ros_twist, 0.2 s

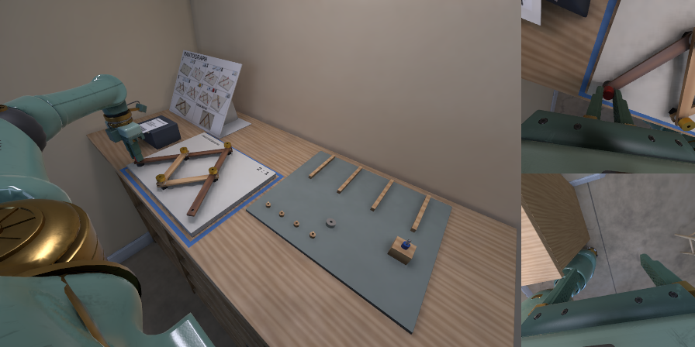R 381 -469 1098, 0 0 -100, 0 -100 0, 110. L 303 760 906, 0 0 -100, 17 -99 0, 19. Base. Camera 159 59 1311, 56 53 -63, 69 -73 0

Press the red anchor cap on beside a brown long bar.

right_twist: {linear: {x: 0.000, y: 0.000, z: 0.000}, angular: {x: 0.00, y: 0.00, z: 0.00}}
right_gripper: {position: 0.110}
left_twist: {linear: {x: 0.002, y: 0.002, z: -0.018}, angular: {x: 0.00, y: 0.00, z: 0.00}}
left_gripper: {position: 0.000}
cmd_vel: {linear: {x: 0.000, y: 0.000}, angular: {z: 0.00}}
